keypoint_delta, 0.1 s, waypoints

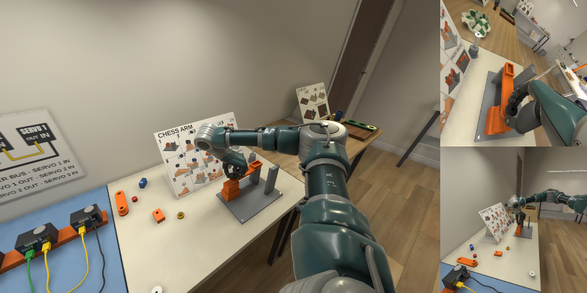R 56 464 507, 0 100 0, 98 0 20, 26, tips 15 26 125, 24 66 125, 6 67 126, -10 43 56, -22 41 51. Base. Head -44 33. Camera 1371, 0 54 84, 100 0 0

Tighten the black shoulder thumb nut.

R501500499506499477495499523t499497500i500503500m500503500r500500500l501499501 B500501500 E500500
